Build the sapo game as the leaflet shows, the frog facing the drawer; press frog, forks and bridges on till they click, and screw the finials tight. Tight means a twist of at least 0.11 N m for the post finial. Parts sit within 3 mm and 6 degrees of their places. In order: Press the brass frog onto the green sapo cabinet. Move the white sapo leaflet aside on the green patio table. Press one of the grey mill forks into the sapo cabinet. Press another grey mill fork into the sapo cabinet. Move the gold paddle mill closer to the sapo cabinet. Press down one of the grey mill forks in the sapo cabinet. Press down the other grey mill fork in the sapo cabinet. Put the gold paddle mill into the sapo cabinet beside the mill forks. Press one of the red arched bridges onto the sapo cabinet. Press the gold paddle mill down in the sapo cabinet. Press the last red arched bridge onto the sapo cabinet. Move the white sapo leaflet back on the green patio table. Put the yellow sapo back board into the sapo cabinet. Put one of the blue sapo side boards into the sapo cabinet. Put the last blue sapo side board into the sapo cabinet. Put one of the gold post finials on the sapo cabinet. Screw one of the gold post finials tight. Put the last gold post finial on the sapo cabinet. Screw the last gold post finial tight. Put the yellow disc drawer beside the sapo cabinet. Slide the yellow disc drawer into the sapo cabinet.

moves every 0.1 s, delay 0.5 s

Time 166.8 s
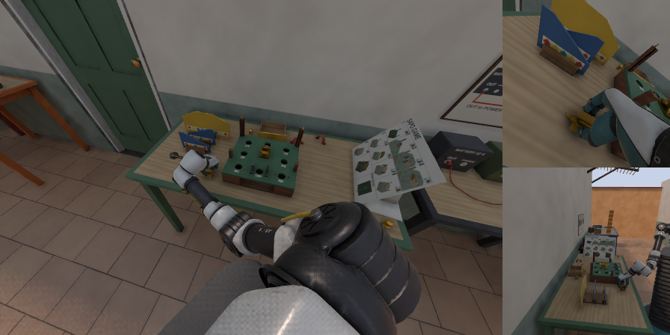C548 R451656384492600505527497596010t515531624i524556625m506556624r490543556l478542551e495617293 E454546

Rt500493500i501510500m500511500r500499501l500499501
Rt501480499i501523499m500522500r500498504
Rt501482500i500520500m500519501l500499504
Rt500492500i499512500r500499507
Rl501499506
Rt500503500r500500504l501500503
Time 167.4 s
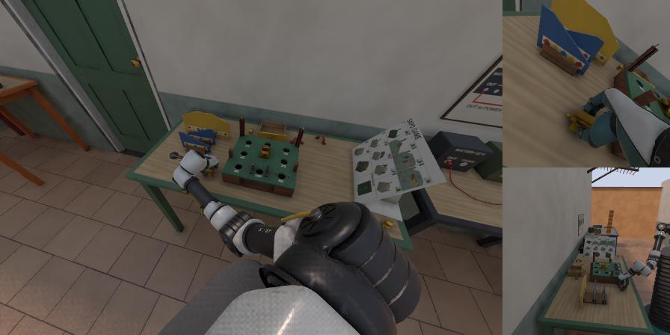C548 R451656384492600505527497596017t514527624i524559625m506559624r490543556l478541551e495617293 E454546

R501493498r500500502l500500503
R502480497r500500502l500500502
R502466497l501499502
R501455497l501500501
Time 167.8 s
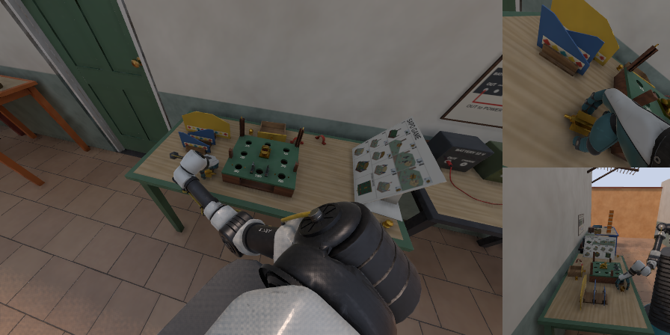C548 R451656384492600505527497596054t515511624i524580625m506579625r490540562l478540555e495617293 E454546

R501449497l501500501
R501447498499500499500
R508449499499500498500
R522456498499500496500
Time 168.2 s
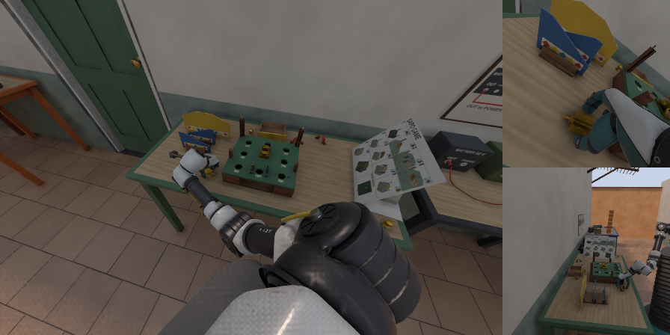C548 R451652384492600505527497596052t515513624i524580625m506580625r490540566l478540559e495617293 E454546

R537469495498500495500
R547483493497500493500
R552494492497500492500
R553498493497500492500
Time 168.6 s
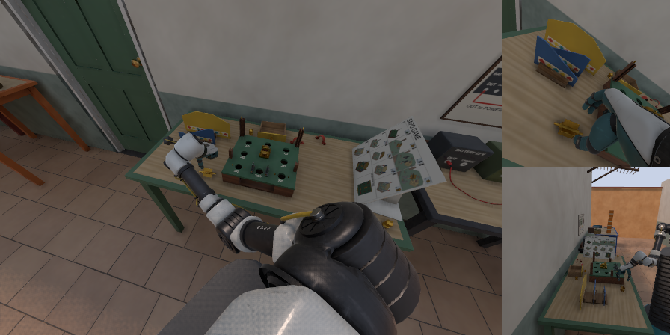C548 R452632383493600505527498596052t515513624i524580625m506580625r490541566l479539560e492613297 E454546

R553499493497500492500
R553499493497500492500
R552499493497500492500
R549499493497499493500
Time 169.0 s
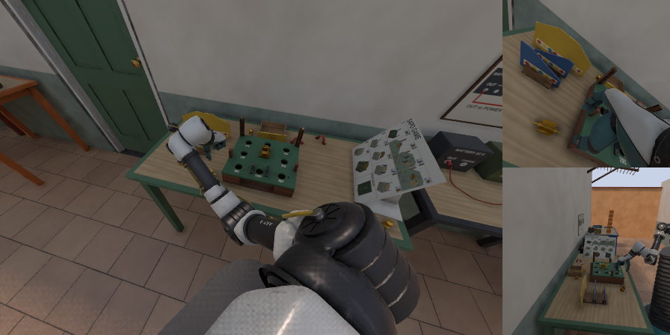C548 R468621381500600502527498596052t515513624i524580625m506580625r490541566l479539560e501616301 E454546

R543502493497499493500
R529510495498500495500
R515513497
R505509498
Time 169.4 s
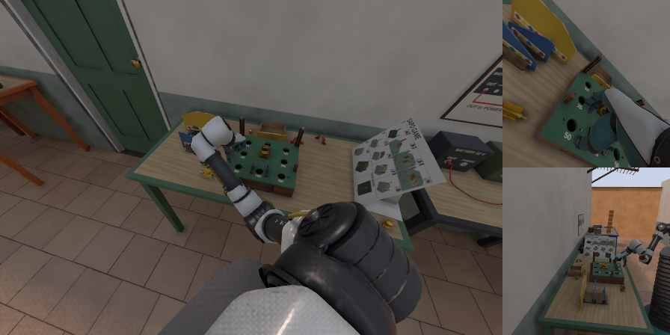C548 R490622379511599498527499596052t515513624i524580625m506580625r490541566l479539560e520619304 E454546

hold
hold
hold
hold
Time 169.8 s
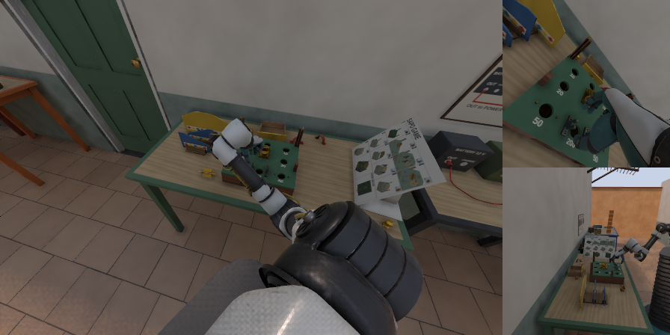C548 R505625377519598495526500597052t515513624i524580625m506580625r490541566l479539560e535619304 E454546

hold
Rt500499501i499502501m500498499
Rt500492501i497510501m499483491
Rt500483500i495518500m499471475
Rt500478499i494518499m500470459
Rt500482498i496515497m500481464
Ri496508497m501493476
